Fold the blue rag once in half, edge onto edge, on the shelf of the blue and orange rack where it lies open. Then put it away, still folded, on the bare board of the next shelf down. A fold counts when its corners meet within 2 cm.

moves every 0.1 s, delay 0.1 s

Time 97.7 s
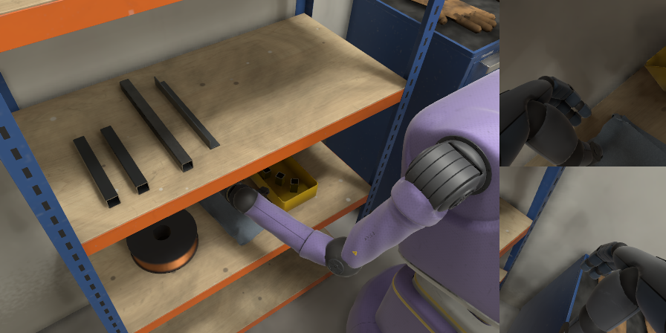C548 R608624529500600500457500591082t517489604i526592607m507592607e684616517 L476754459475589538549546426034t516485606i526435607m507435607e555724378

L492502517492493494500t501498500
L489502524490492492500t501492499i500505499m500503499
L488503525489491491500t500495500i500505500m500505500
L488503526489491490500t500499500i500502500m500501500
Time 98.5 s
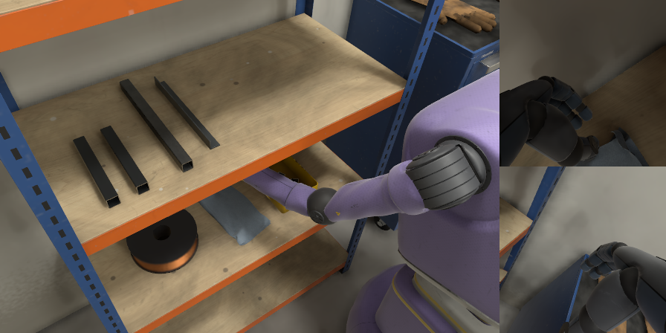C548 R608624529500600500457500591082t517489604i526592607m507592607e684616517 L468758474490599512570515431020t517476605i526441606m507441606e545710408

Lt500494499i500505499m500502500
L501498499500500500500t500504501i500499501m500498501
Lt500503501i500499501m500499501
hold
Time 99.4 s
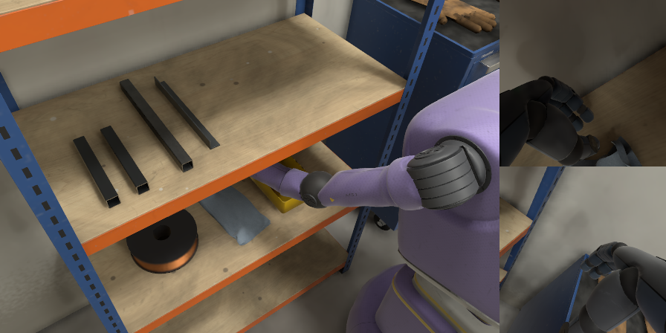C548 R608624529500600500458500591082t517489604i526592607m507592607e684616517 L466759478495600505574507433018t517476606i526443607m507443607e542705413

hold
hold
L505501495499501499500t500503500i500497500m500497500
L509504490497503497500t500505500i500495500m500495500
L511506487496505496500t500506500i500494500m500494500
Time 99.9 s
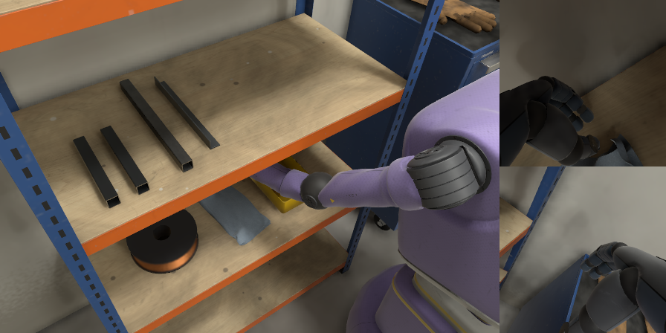C548 R608624529500600500457500591082t517489604i526592607m507592607e684616517 L466759477495600505574507433018t517477606i526443607m507443607e542706412

L511507487496505496500
L509508491497504497500t500503500i500497500m500497500
L507508495t500502500
L505507499500501499500
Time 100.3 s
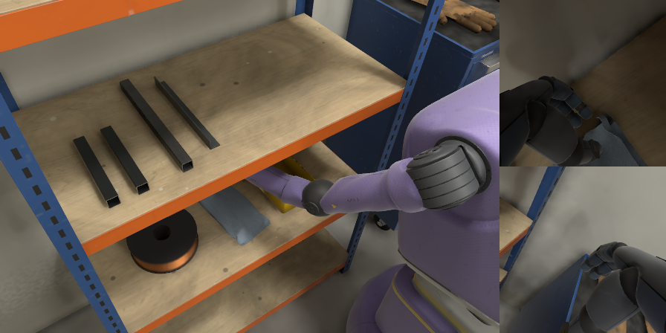C548 R608624528500600500457500591082t517489604i526592607m507592607e684616517 L471763472501600499569498428030t517483606i526436607m507436607e543708409

L504507502
L503506503
L503506503
L502503501
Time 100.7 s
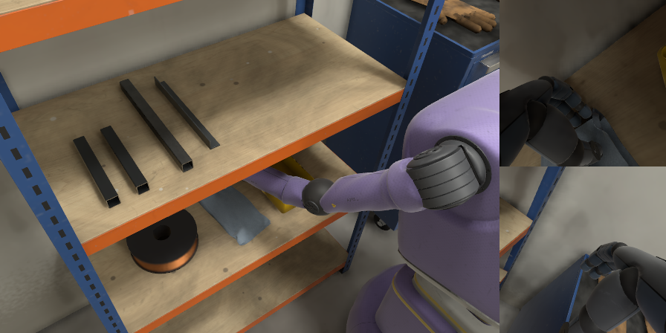C548 R608624529500600500457500591082t517489604i526592607m507592607e684616517 L472767473502600499569497427032t517484606i526436607m507436607e543708410

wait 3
Li500500499
L501499499
hold
hold
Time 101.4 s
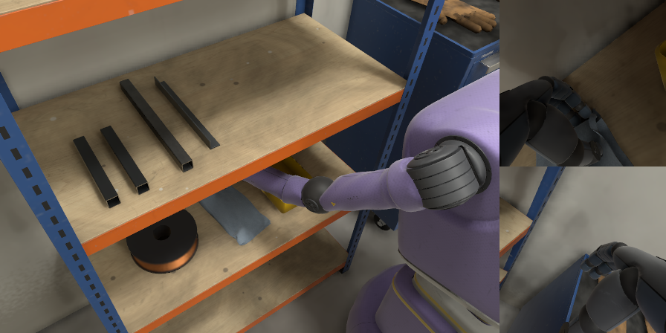C548 R608624529500600500457500591082t517489604i526592607m507592607e684616517 L472768473502600499569498427032t517484606i526436607m507436607e543707411

L501500500
L502502500
L502502499i500499500m500499500
hold
L502501498499500500500i500498500
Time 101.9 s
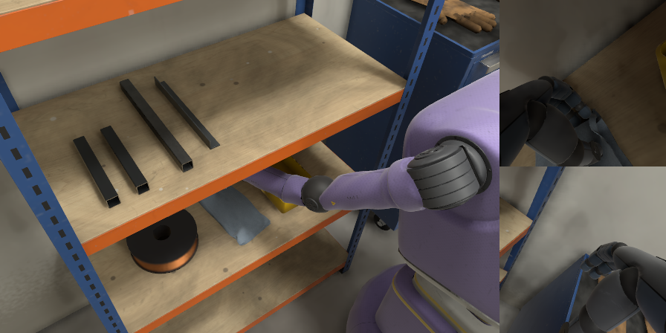C548 R608623528500600500457500591082t517489604i526592607m507592607e684616517 L472769474502600499569498427032t517484606i526437606m507437606e542707411

hold
hold
L503501498500500500500t500503500i500495501m500497501
L504501497t500506500i500492501m500494501
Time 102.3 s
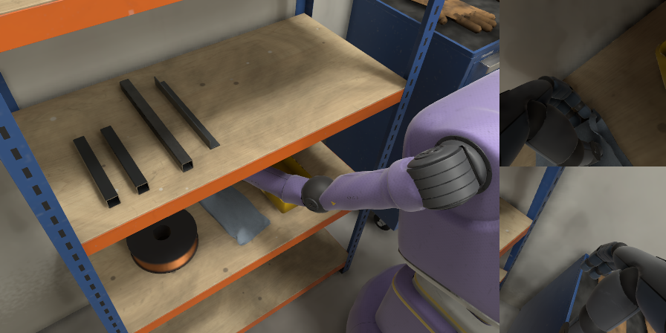C548 R608624529500600500457500591082t517489604i526592607m507592607e684616517 L472769474502600499569498427032t517484606i526436606m507436606e543707411

L504501496500500500500t500507500i500491501
L504502496t500506500i500490500m500495500
L504502496t500503500
Li500493500m500498500
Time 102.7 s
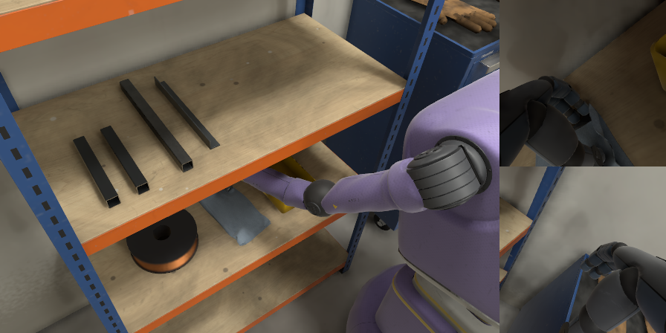C548 R608623529500600500457500591082t517489604i526592607m507592607e684616517 L473769473501600500569499427046t517490606i526429606m507429606e544709410

L503501497i500494500
hold
hold
Li500497501
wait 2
L501502500t500497500i500501500
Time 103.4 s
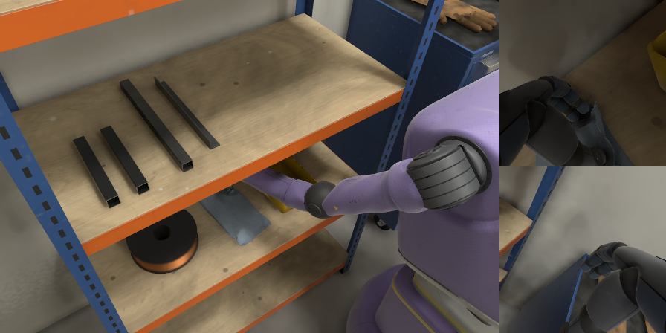C548 R608623529500600500457500591082t517489604i526592607m507592607e684616517 L473769472501600500569499427049t516491606i526427606m507427606e544710409

L500502501t501487499i500509499m500505500
L500501501t502476496i500516497m500509499
L500501500t503469491i500522494m500512498
L500501500t502475491i500520494m500511498
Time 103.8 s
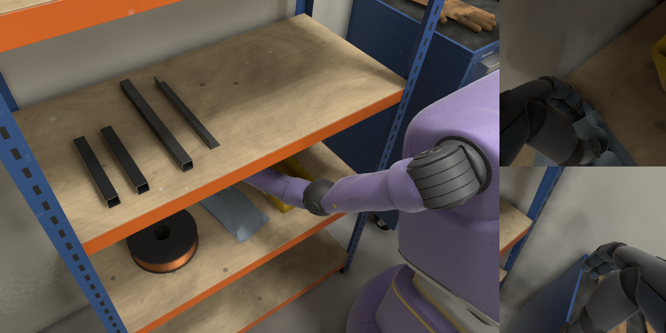C548 R608624529500600500457500591082t517489604i526592607m507592607e684616517 L473769473501600500569499427023t518475604i526436605m507436605e544709410

L500500500t501489497i500513497m500506500
Lt499503503i500505500m500500502
Lt499506504i500503501
Lt499506503i500501501m500499502
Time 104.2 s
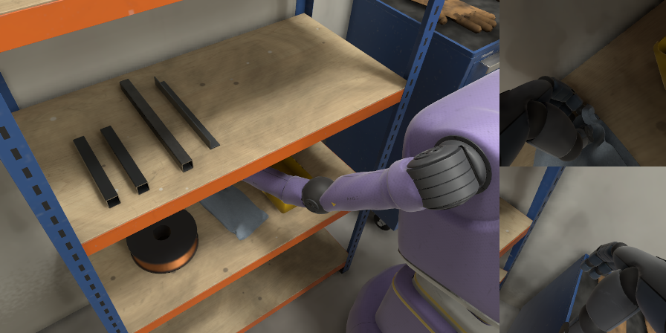C548 R608623529500600500457500591082t517489604i526592607m507592607e684616517 L472769473501600499569499427001t518463601i526446604m507446604e543707411

Lt499505502
Lt499504502i500500501
L502500499t499504501i500499501
Lt500503501
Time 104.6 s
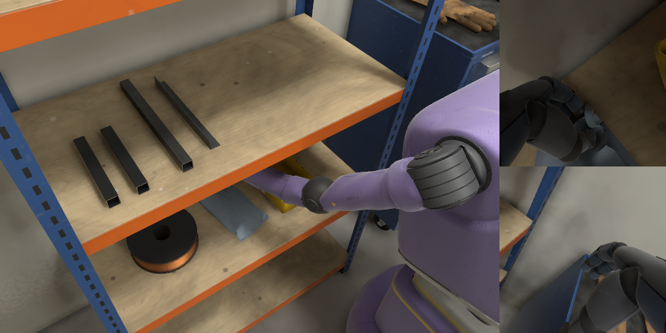C548 R608623529500600500457500591082t517489604i526592607m507592607e684616517 L472769474501600499569499427007t517469604i526446605m507446605e543707411

Lt500503501i500499501m500498501
hold
L501500499t500503501i500498501m500497501
L500500500t500507501i500494501m500494501
L500501501t500513501i500489501m500489501
L499501502t500514501i500489501m500489501
L499501502t500512500i500490501
